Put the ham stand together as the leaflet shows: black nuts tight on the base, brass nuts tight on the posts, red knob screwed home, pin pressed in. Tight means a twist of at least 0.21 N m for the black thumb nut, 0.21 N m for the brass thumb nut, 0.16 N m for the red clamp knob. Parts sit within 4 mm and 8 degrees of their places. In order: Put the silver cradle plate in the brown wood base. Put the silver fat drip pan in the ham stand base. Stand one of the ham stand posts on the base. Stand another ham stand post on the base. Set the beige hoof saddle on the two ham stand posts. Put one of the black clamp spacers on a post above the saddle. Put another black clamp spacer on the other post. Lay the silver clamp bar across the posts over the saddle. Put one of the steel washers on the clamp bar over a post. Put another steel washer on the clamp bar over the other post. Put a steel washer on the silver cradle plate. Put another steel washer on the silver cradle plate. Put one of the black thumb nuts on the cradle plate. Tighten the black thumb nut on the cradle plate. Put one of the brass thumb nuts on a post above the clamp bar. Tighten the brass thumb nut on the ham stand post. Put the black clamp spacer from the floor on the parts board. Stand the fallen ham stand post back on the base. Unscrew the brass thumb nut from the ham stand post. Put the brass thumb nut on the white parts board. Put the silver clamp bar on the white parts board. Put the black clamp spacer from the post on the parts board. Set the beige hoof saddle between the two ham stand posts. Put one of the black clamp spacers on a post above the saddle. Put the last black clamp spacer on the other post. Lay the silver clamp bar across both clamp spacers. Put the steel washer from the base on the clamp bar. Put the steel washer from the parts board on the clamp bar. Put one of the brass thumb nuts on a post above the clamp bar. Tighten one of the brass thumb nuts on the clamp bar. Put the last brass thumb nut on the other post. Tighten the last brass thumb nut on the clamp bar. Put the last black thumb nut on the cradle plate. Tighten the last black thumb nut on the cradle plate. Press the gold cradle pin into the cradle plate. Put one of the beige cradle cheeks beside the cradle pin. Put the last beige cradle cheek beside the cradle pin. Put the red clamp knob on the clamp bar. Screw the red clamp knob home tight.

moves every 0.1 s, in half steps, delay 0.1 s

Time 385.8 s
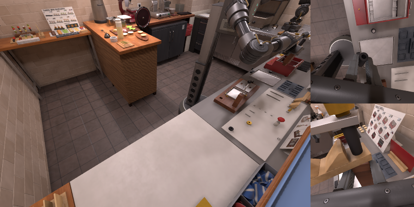C546 R746599474584540536539500408032e631576422 L782607551500600500524500403016e805511601

B500500482
B500500482
B500500481
B500500482
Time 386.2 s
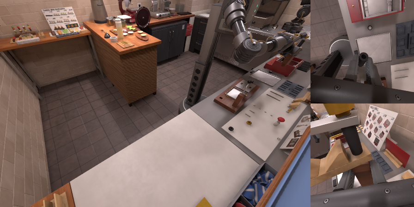C546 R741599470586540532534500406032e623576423 L781607545500600500519500402016e806511593

B500500482
B500500483
B500500484
B500500485
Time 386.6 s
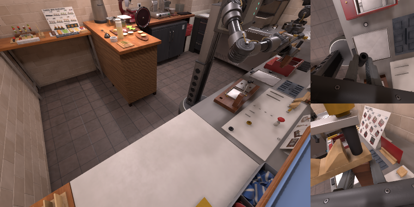C546 R736599466587540528530500405032e615576425 L779607539500600500515500401016e807511586

B500500486
B500500487
B500500489
B500500490
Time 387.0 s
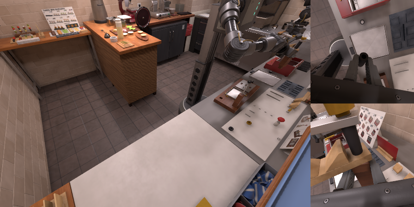C546 R731599463589540524526500403032e610576427 L777607534500600500510500401016e808511580

B500500491
B500500493
B500500495
hold
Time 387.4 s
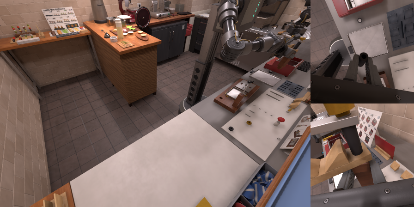C546 R728599461589540521523500403032e606576429 L776607531500600500508500400016e808511576

hold
B500500499
hold
B500500499
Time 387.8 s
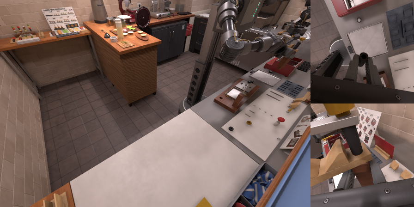C546 R728599460589540521523500403032e605576429 L776607530500600500507500400016e808511575

B500500498
B500500497
B500500496
B500500496
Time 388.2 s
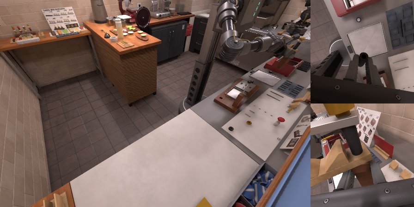C546 R727599460589540520522500402032e604576429 L776607529500600500506500400016e808511574

B500500496
B500500495
B500500494
B500500494
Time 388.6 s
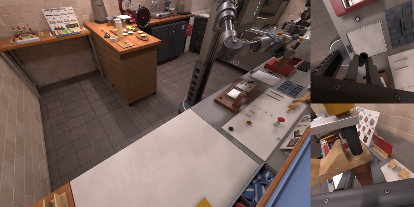C546 R726599459590540519521500402032e603576430 L776607528500600500505500400016e808511573

B500500494
B500500493
B500500492
B500500492
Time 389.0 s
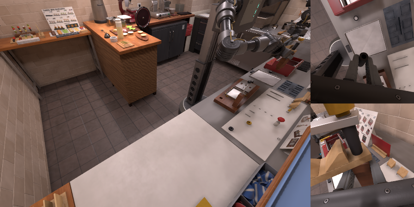C546 R724599458590540518519500402032e600576431 L775607526500600500503500400016e808511570

B500500492
B500500492
B500500491
B500500491
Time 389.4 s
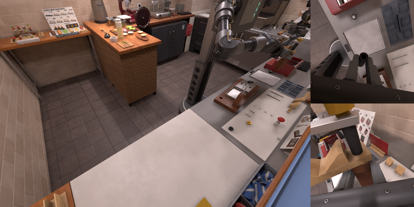C546 R721599457590540515517500401032e597576432 L774607523500600500501500400016e808511566

B500500491
B500500491
B500500491
B500500491
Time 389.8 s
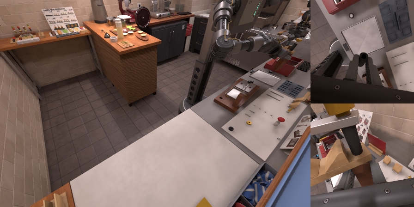C546 R718599455591540513514500401032e593576434 L772607520500600500498500400016e808511562

B500500491
B500500490
B500500490
B500500491
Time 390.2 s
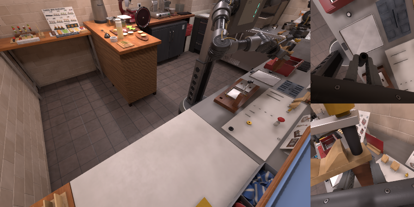C546 R715599454591540511511500401032e589576436 L771607517500600500496500400016e807511558

B500500491
B500500491
B500500491
B500500492
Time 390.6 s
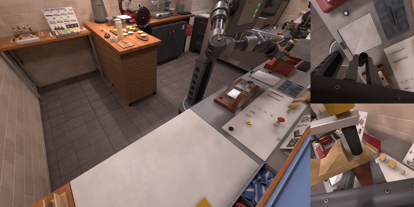C546 R712599452591540508509500400032e586576438 L769607514500600500493500400016e807511554

B500500492
B500500493
B500500493
B500500493
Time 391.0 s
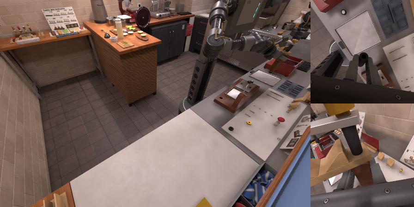C546 R709599451592540506506500400032e583576440 L768607511500600500491500400016e807511551

B500500493
B500500494
B500500495
B500500496
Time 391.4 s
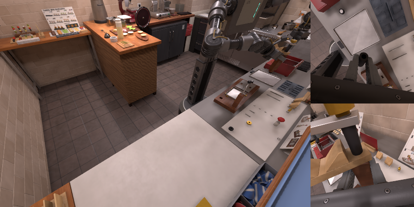C546 R707599450592540504505500400032e580576441 L767607509500600500489500401016e806511548

B500500496
B500500496
B500500497
B500500498
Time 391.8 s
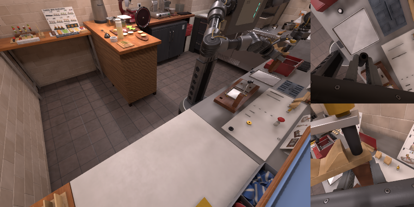C546 R705599449592540503503500400032e579576442 L766607508500600500488500401016e806511546

hold
B500500499
B500500498
B500500490
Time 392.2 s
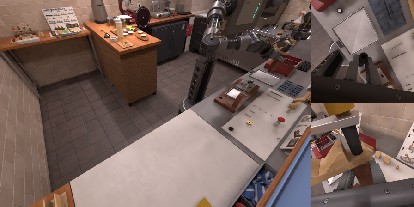C546 R704599449592540503503500400032e578576443 L766607508500600500487500401016e806511546

B500500474
B500500456
L494498498 B500500444
R490498498 L493498497 B500500443
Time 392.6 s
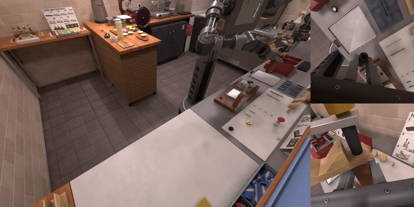C546 R697599447592540496496500400032e570576448 L762607501499600500481500402016e804511536

R494498500 B500500451
B500500467
hold
R511496505 L508500506 B500500498
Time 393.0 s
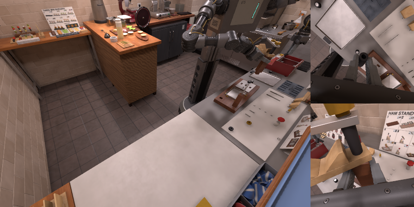C546 R677599442590539484482500402032e553576462 L749607486500600500467500406016e797511516

B500500499
B500500496
B500500494
B500500492
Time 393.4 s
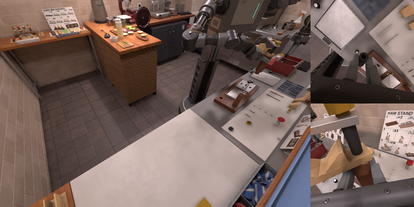C546 R678599443590540483481500402032e553577463 L751607486499600500466500406016e797511515

B500500490
R499498502 B500500489
B500500487
B500500486
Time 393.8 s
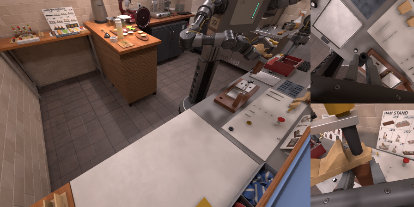C546 R674599442590540480479500402032e550577466 L747607484500600500464500407016e795511511

B500500485
B500500484
B500500483
B500500483
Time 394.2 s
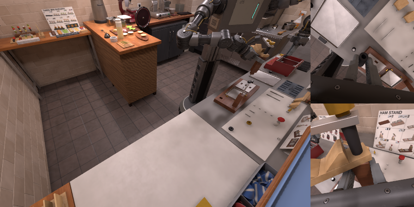C546 R668599441589540477475500403032e545577471 L744607480500600500460500408016e793511505

B500500483
B500500482
B500500481
B500500481
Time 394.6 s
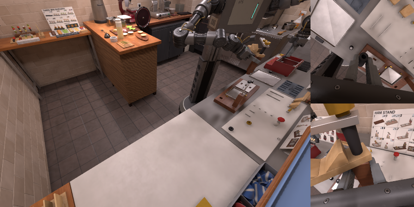C546 R662599441587540472470500405032e541577477 L739607476500600500455500411016e789511499

B500500482
B500500482
B500500483
B500500483
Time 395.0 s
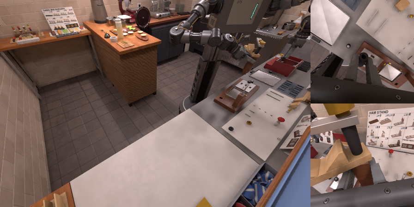C546 R655599441586540468465500406032e536577483 L734607472500600500450500413016e785511492

B500500485
B500500486
B500500487
B500500488
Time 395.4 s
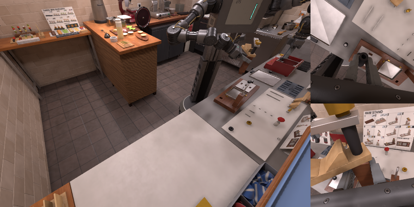C546 R649599441584540464460500408032e532577489 L729607469500600500447500416016e782511486

B500500489
B500500490
B500500492
B500500495
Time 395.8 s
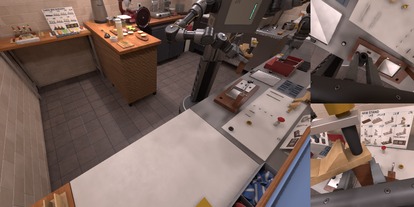C546 R645599442583540461457500410032e529577493 L726607466500600500444500417016e779511482

B500500496
hold
hold
hold
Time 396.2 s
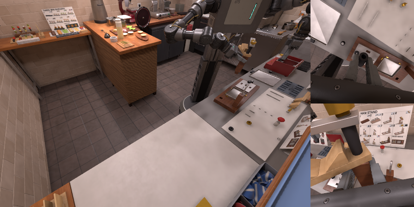C546 R643599442583540460456500410032e528577495 L725607466500600500443500418016e778511481

B500500499
hold
B500500498
B500500497
B500500496
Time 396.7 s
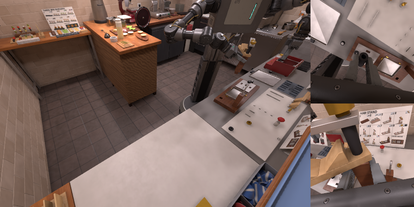C546 R643599442582540460456500410032e528577495 L724607465500600500442500418016e777511480

B500500495
B500500495
B500500494
B500500494
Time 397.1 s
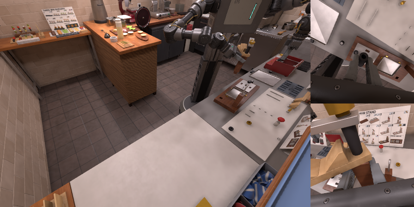C546 R641599442582540459455500411032e527577497 L723607465500600500441500419016e776511479

B500500494
B500500494
B500500493
B500500492
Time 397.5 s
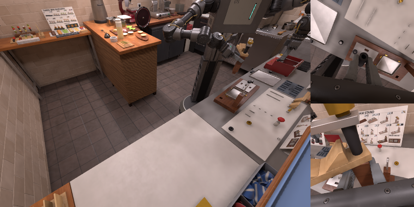C546 R639599443581540457453500412032e526577499 L721607463500600500440500420016e775511477

B500500492
B500500492
B500500491
B500500491
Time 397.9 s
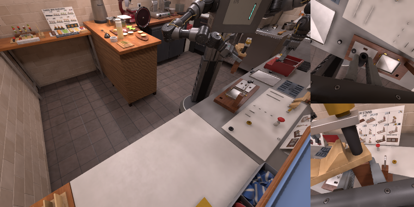C546 R636599443580540455451500413032e524577502 L719607462500600500438500421016e772511474

B500500491
B500500491
B500500490
B500500490
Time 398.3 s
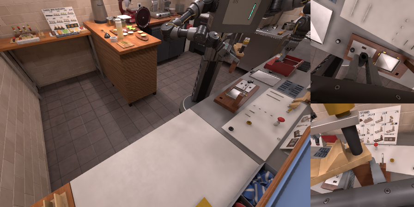C546 R633599444579540453449500414032e522577506 L716607461500600500436500423016e770511471

B500500491
B500500491
B500500491
B500500491
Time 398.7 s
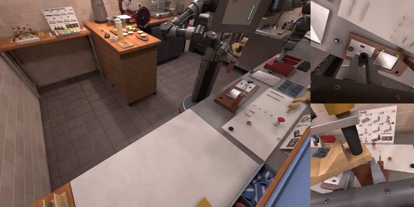C546 R629599445578540451447500415032e521577510 L713607459500600500434500425016e767511468

B500500491
B500500491
B500500491
B500500492
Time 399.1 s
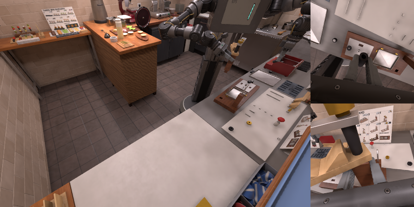C546 R626599446576540449444500417032e519577513 L710607458500600500432500427016e764511466

B500500492
B500500492
B500500492
B500500493
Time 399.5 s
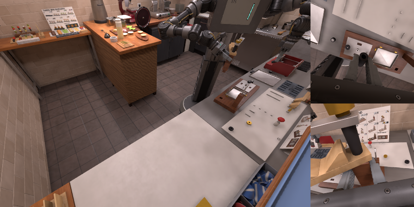C546 R623599446575540447442500418032e518577517 L707607456500600500430500428016e762511463

B500500494
B500500494
B500500494
B500500495
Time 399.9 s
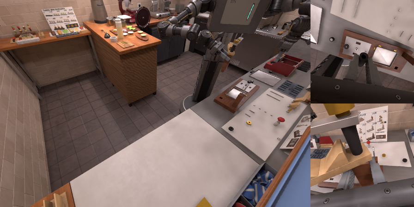C546 R621599447574540446441500419032e517577519 L705607456500600500429500430016e760511461

B500500496
B500500496
B500500496
hold
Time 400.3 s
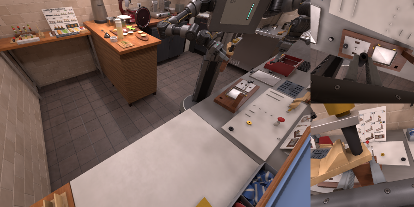C546 R619599448573540445440500420032e516577521 L703607455500600500428500431016e758511460

B500500498
hold
hold
B500500496
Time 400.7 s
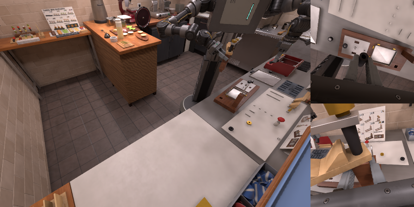C546 R618599448573540444439500421032e516577522 L703607455500600500428500431016e758511459

B500500483
B500500464
R495498502 L496500500 B500500449
R491498505 B500500442
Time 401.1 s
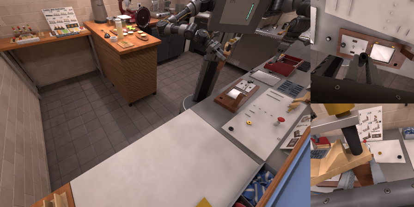C546 R613599450570540441436500423032e514577529 L698607453499600500424500434016e752511455

B500500448
B500500461
R506496500 B500500481
R512496498
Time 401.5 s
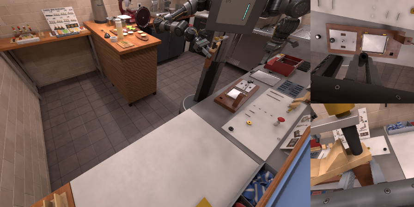C546 R594599459561539431425500434032e509576552 L678607449500600500416500446016e734511442

L509500499
R505498498
hold
L497498503
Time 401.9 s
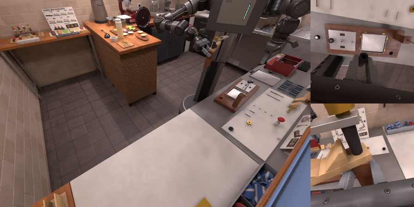C546 R595599459560540431425500434032e509577552 L679607448500600500415500447016e733511442

hold
hold
hold
hold
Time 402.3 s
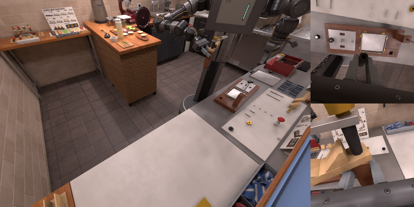C546 R594599459560540431425500434032e509577552 L678607449500600500415500447016e733511442

hold
hold
R509506495
R521516487
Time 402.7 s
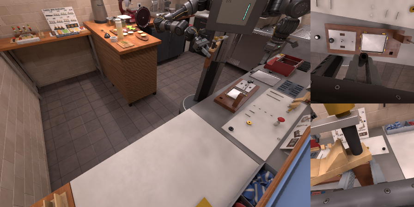C546 R594599459560540431425500434032e509577552 L679607448500600500415500447016e733511442

R539532473
R549542464
R561552458
R562554454
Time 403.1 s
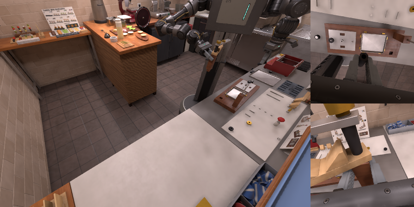C546 R601604454560540431425500434032e514582546 L679607449500600500415500447016e733511442

R564556455
R564556455500502500500
R566558456e562544454
R567556454e566540456
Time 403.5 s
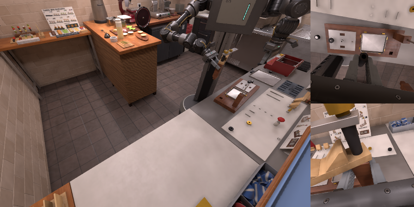C546 R613616445560540431424500434032e525592537 L678607448500600500415500447016e733511442

R561558456e564538461
R555556462e560536471
R542552472e550530479
R529546482e539524488
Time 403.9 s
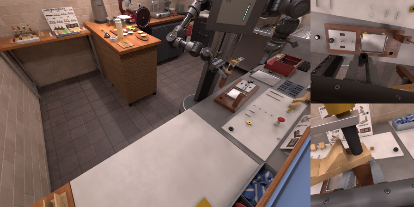C546 R625627436560540430424500435032e538600529 L679607448500600500415500447016e733511442

R518542488499502497500e530520495
R511542494e523520501
R507546499
R503546499
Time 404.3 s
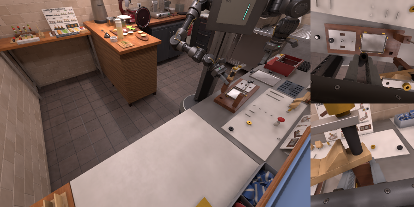C546 R629636433559540430424500435032e544604527 L679607448500600500415500447016e733511442

R500540500
R499532502
hold
R499506502
